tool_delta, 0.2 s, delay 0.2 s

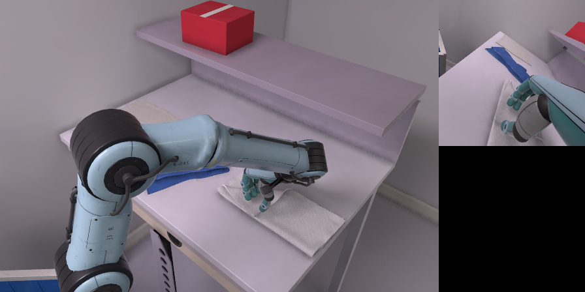R 105 736 703, -2 100 3, -58 -3 82, 34, tips 18 30 148, 25 81 150, 5 81 149, -15 82 144, -33 85 130. Camera 788, 0 61 79, 100 0 0

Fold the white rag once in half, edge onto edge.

R500497506499500500500t500499500i500500500l500500500
